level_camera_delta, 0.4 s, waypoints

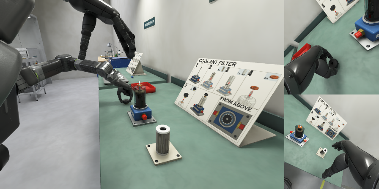R -90 14 371, 0 100 0, 96 0 29, 96, tips 15 -12 123, 21 106 124, 4 106 125, -13 107 122, -28 104 102. L -108 307 810, 0 100 0, -96 0 -29, 23, tips 15 -21 124, 16 -71 125, 7 -45 62, -10 -43 56, -22 -42 51. Camera 1183, -1 32 95, 100 3 0

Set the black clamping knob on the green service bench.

R500500500 L500506499500500500485t501486497i501514497m500501500r500501500l500500500
